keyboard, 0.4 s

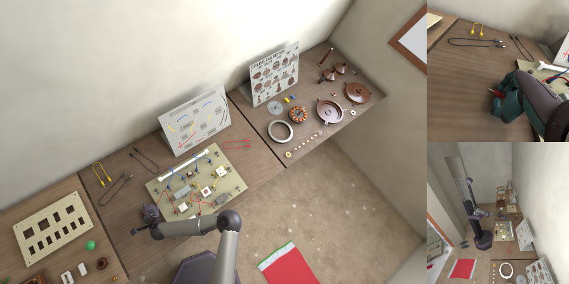R -247 1324 136, -30 95 -8, -25 0 97, 8, tips 17 31 106, 18 63 108, 7 43 74, -10 40 66, -21 39 60. Base. Camera 1323, 8 91 40, 100 -9 0

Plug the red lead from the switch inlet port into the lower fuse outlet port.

> k1 j3 x1
